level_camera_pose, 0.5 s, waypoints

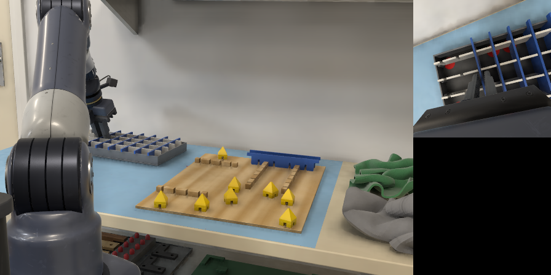R -289 335 1376, 16 91 39, 92 0 -39, 14. Base. Camera 1171, 0 23 97, 100 -2 0
R428584594516591539592500461014 B500500500

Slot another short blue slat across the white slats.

R432576592519591538590500457019
